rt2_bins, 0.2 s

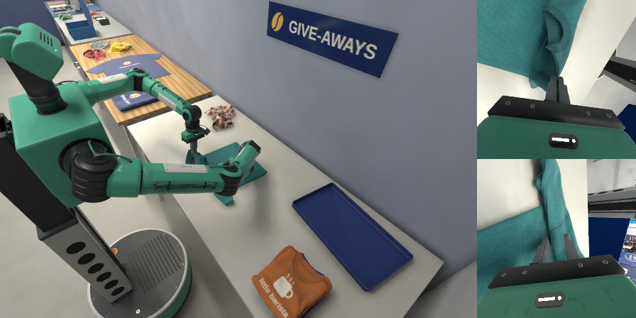R 554 -146 34, -76 10 -64, -64 8 77, 30. L 504 51 117, -14 -9 -99, -98 -15 15, 2. Base. Camera 112 -840 950, 44 58 -69, 79 -61 0

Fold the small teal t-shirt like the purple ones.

0 126 128 128 128 128 128 185 128 128 128 128 128 128 255 128 128 128
